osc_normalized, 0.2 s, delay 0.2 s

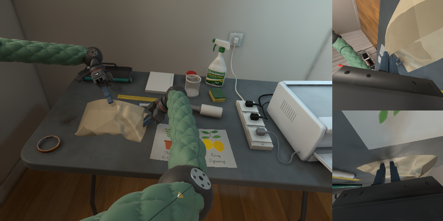R 794 282 16, -45 46 -76, -71 -71 -1, 14. L 689 376 132, -12 -78 -61, 49 49 -72, 2. Camera 348 -307 685, 55 55 -63, 74 -67 6

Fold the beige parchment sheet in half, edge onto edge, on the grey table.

[0.000, 0.000, 0.000, 0.000, 0.000, 0.000, 0.74, 0.099, 0.098, -0.147, -0.148, 0.145, 0.003, 1.00]
